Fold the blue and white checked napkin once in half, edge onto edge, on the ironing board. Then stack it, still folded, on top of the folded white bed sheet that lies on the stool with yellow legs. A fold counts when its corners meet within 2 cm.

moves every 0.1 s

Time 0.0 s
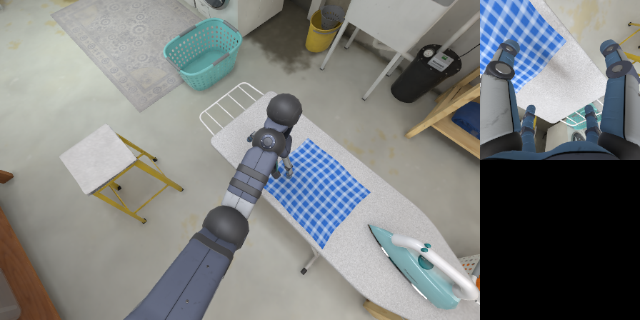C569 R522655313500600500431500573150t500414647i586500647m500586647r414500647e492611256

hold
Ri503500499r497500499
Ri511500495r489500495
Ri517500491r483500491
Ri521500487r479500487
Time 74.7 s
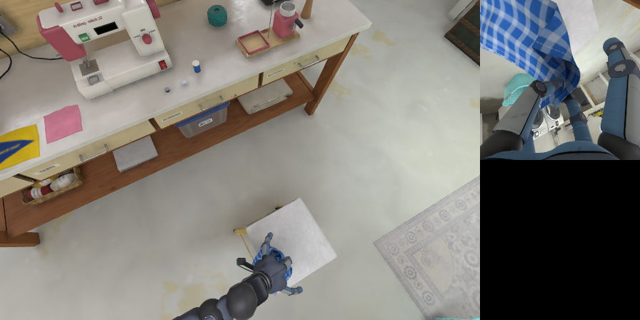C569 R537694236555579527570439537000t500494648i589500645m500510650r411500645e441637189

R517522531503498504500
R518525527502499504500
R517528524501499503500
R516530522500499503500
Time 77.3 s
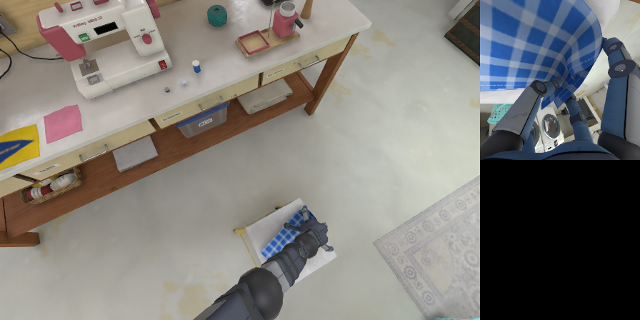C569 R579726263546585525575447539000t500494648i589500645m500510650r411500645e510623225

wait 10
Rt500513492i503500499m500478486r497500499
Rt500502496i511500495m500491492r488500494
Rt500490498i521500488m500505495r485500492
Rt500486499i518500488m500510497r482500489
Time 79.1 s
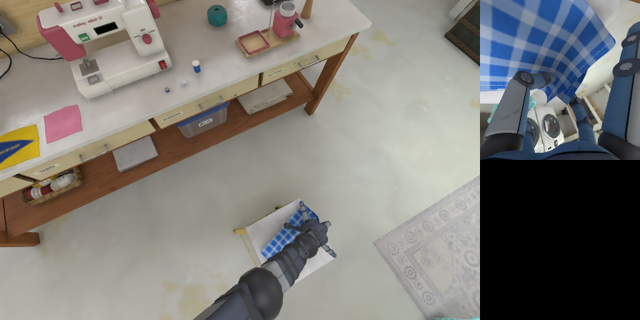C569 R579726263546585525575447539025t500479647i612500632m500520646r389500632e510623225

R503497502t500499500i503500497m500502500
R509491505
R513485507t500496500i504500497m500504500
R510481506t500496500m500504500
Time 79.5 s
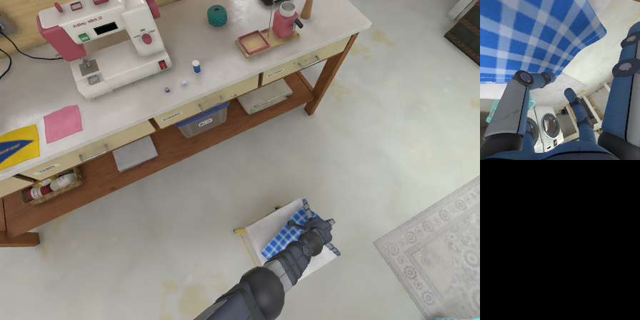C569 R582722265547585525575447539028t500478647i612500631m500522646r389500632e510623225

R506476503t500498500i502500498m500502500
R504468502t500496500m500505500
R499463499500500499500t500498500m500503500
R487463493501500498500t500495500m500505500
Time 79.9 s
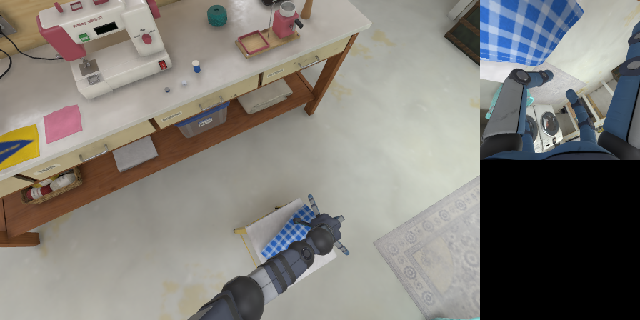C569 R584709265547585525575447539037t500473647i615500629m500527646r389500632e500631220

R476465487502500497500t500498500m500502500
R469469483502500497500t500496500m500504500
R465474481501500497500
R462480479501500497500
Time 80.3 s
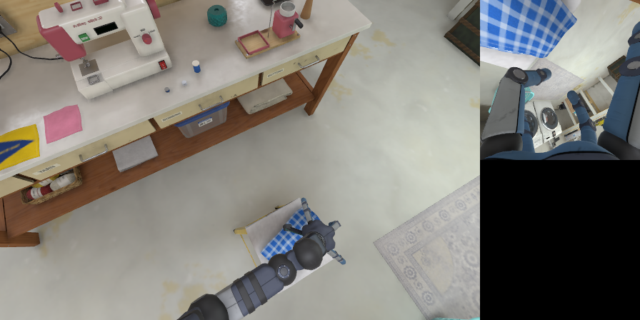C569 R571694258550582527573443538045t500469647i615500629m500530646r389500632e481639209

R460486478502500497500
R458490477502500497500
R457493477
R457495477501500498500
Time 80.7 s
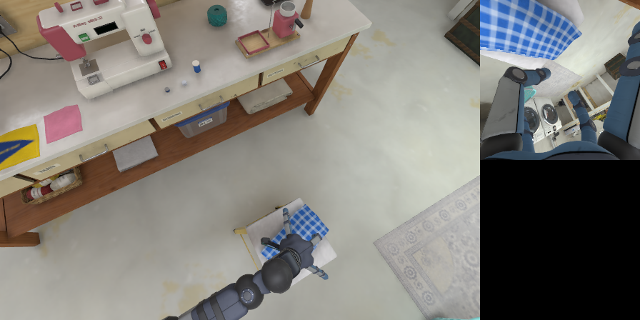C569 R552689248553580529571440537047t500469647i615500629m500531646r389500632e460641198

R458496477501500498500
R457496477501500498500
R457497477501500498500
R457498476
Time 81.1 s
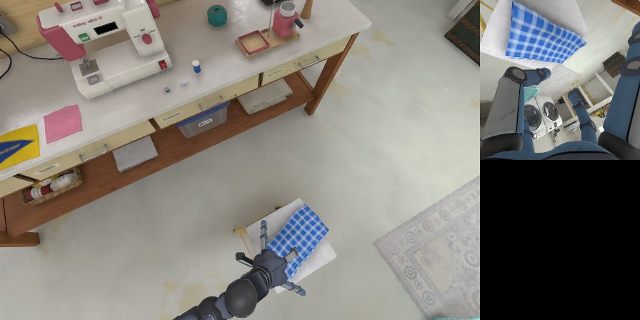C569 R536687239555578530569438536047t500469647i615500629m500531646r389500632e440636186

R462498479501500499500
R474499486
R485500492500500499500
R491500494
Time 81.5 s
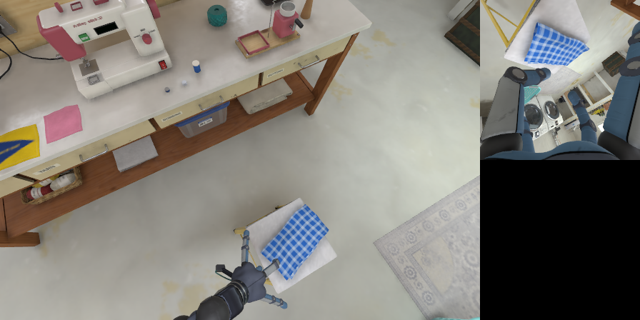C569 R521686231556577531569436535047t500469647i615500629m500531646r389500632e428630179

R490500494e496493486
R489500495e497493484
R490500493e483493506
R490500493e468493536
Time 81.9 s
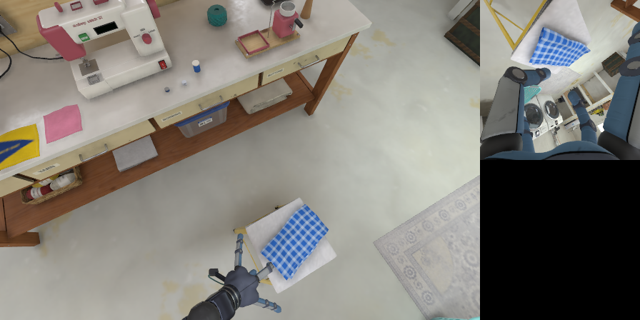C569 R517686229556577531568436536047t500469647i615500629m500531646r389500632e424627176

R486500495e471491530
R485500494e486489494
R490500495e497492481
Re500497490
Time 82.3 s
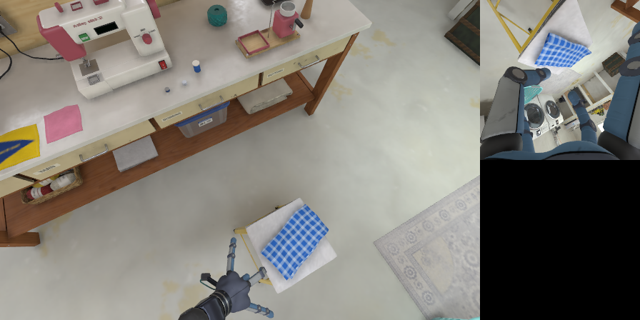C569 R511686226556577530568436535047t500469647i615500629m500531646r389500632e416623179

hold
hold
R513503498498501498500
R527507497496502497500
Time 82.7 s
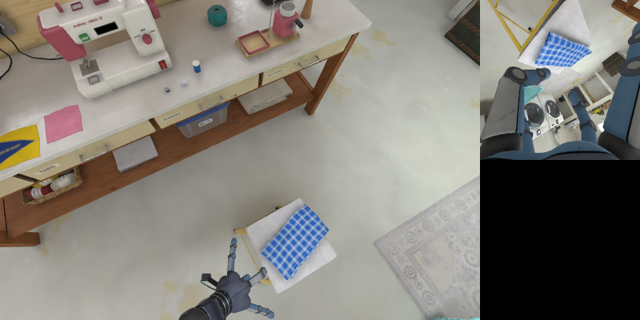C569 R513687225557577529568436536047t500469647i615500629m500531646r389500632e417624180

R538512497495502498500
R542517495494503498500
R544522495494503498500
R542525494495502498500
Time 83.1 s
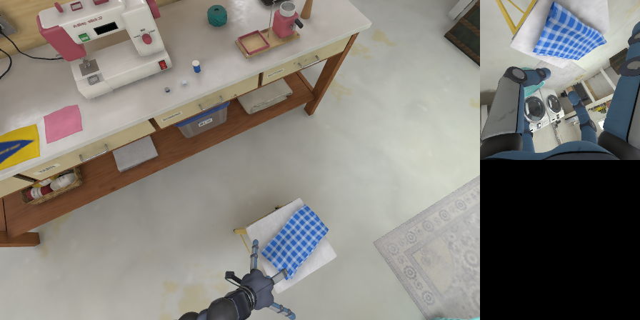C569 R531694223561577521567436539047t500469647i615500629m500531646r389500632e431633188

R540528496496501499500
R537531497497501499500
R531530498498501499500
R524528498498501500500
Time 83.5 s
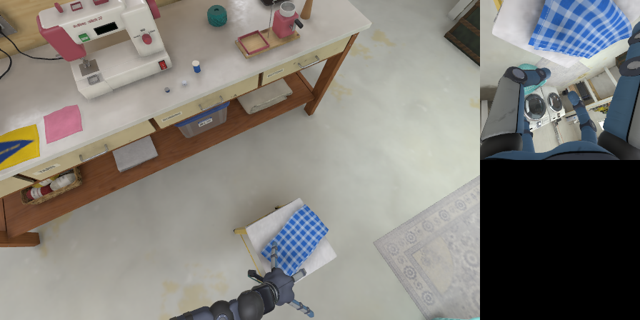C569 R546706222562576517566437540047t500469647i615500629m500531646r389500632e446639196

R518526500
R514524500
R510522500
R508518500499500500500
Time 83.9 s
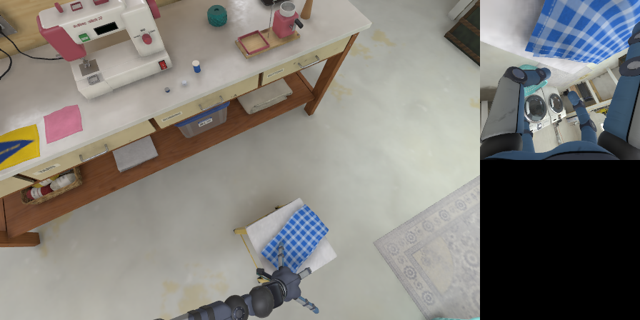C569 R554717222562577515567437541047t500469647i615500629m500531646r389500632e457641198

R504510501
hold
hold
hold
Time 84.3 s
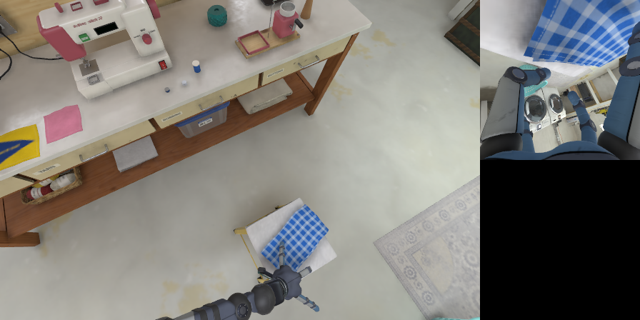C569 R555721222563577515566438541047t500469647i615500629m500531646r389500632e459641199

R500503498504499501500
R500506497508497501500
R501506497509497501500
R500505499507498502500
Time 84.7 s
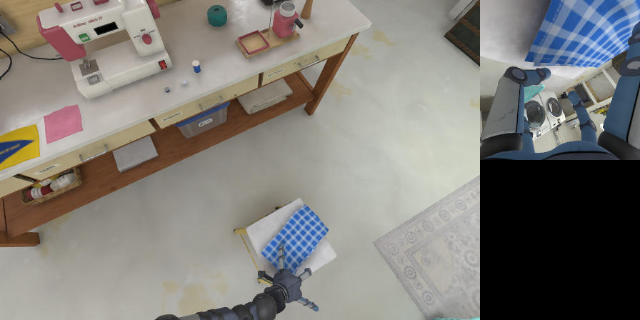C569 R555723221561576525566435537047t500469647i615500629m500531646r389500632e461641200

R500502499504498501500
hold
hold
hold
R500501500
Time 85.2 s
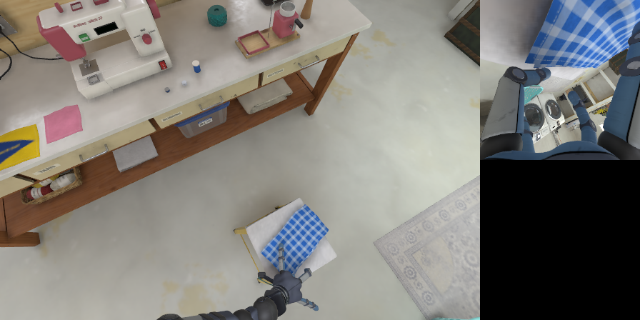C569 R555724221560575527566434536047t500469647i615500629m500531646r389500632e462641200

R500503500
R500505500
R500503500
R500500500
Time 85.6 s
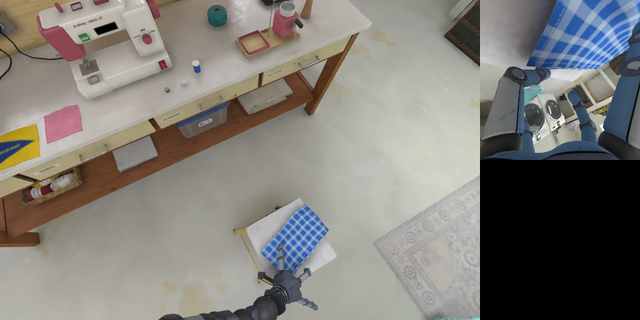C569 R555725221560575527566434536047t500469647i615500629m500531646r389500632e463641200

hold
R500501500
hold
hold
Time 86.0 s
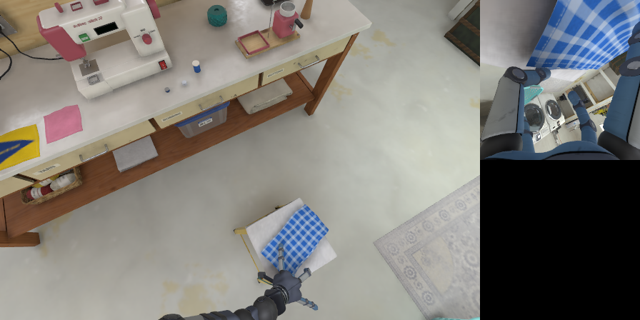C569 R555725221560575527566434536047t500469647i615500629m500531646r389500632e463641200

R500500500
hold
R499500500
R493501499
R488502499
R485502499
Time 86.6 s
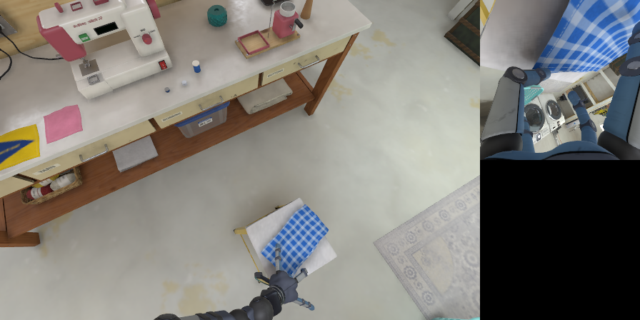C569 R552726221560575527566434536047t500469647i615500629m500531646r389500632e461641200

R486501498
R485501498
R486501498
R486501498
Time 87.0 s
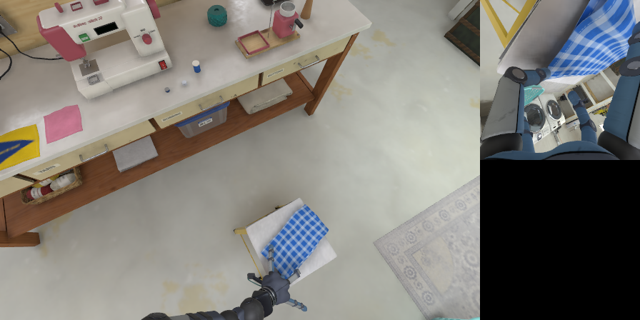C569 R545726220560575527566434536047t500469647i615500629m500531646r389500632e455640201

R486501499
R485502499
R487501498
R492501499
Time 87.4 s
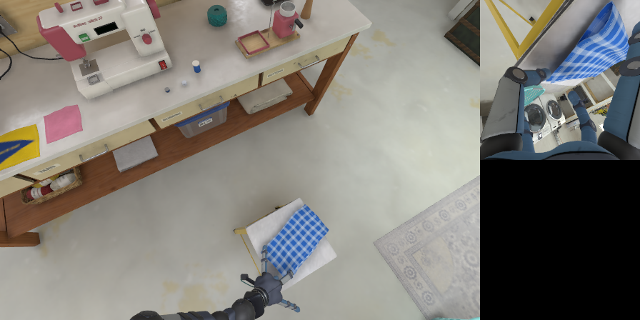C569 R539727219560575527566434536046t500469646i615500629m500531646r389500632e450640202

hold
R500500500
hold
R500499500
R503491500
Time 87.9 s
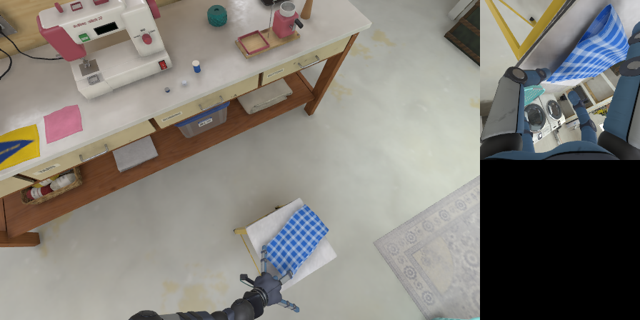C569 R539726219560575527566434536046t500469647i615500629m500531646r389500632e449640202

R507484500
R518486501
R528493502
R531497503
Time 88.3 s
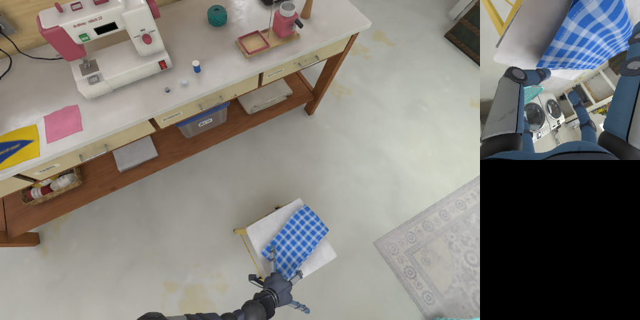C569 R547721220560575527566434536046t500469647i615500629m500531646r389500632e453640201

R526500504
R518505503
R510509502
R504507501
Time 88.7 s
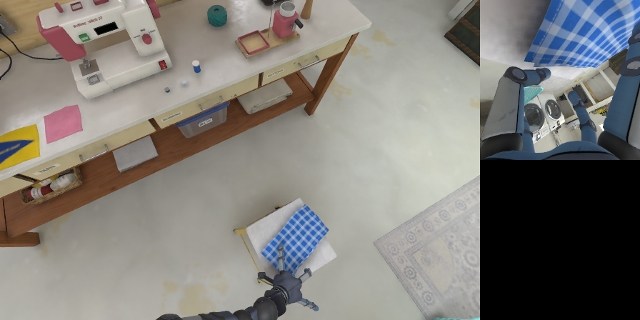C569 R555724221560575527566434536046t500469647i615500629m500531646r389500632e462641200

hold
hold
hold
R500501500
R499504500
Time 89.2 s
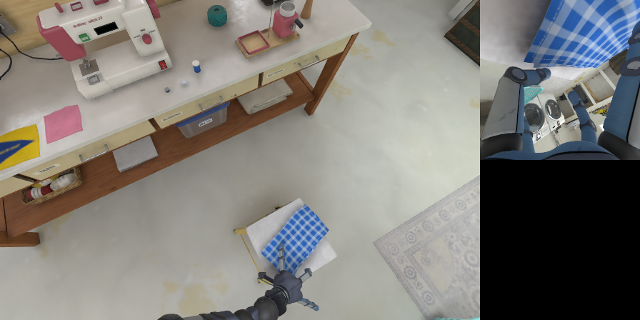C569 R556724221560575527566434536046t500469647i615500629m500531646r389500632e462641200

R499505500
R499505500
R500504500
R500504500
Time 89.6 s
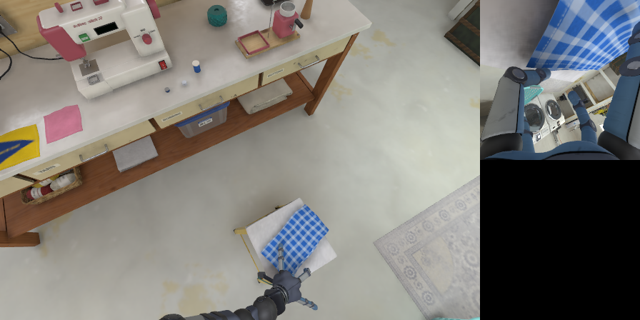C569 R555726221560575527566434536046t500469647i615500629m500531646r389500632e464641200

R500504500
R500503500
R501504500
R501505500t500497501
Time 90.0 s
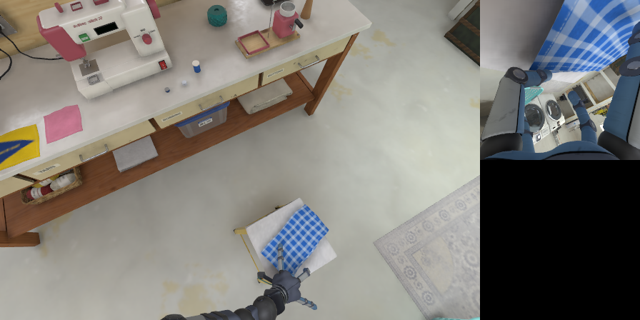C569 R555727221560575527566434536043t500473645i615500629m500531646r389500632e464641200

R500499500t500495502
R500498501t500493503
Rt500494502
Rt500494502
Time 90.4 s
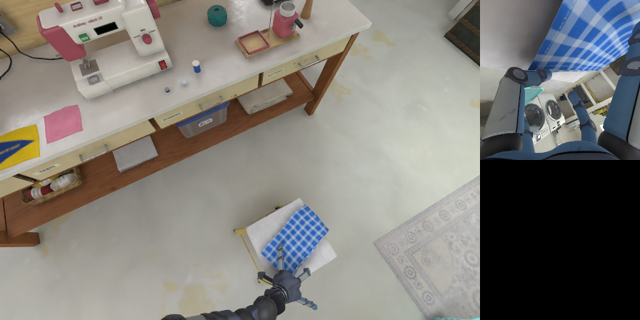C569 R555727221560575527566434536045t500471646i615500629m500531646r389500632e464641200

Rt500494502
Rt500493502
R498501500
R492502500t500493502
R486502499t500493502
R482503498501500501500
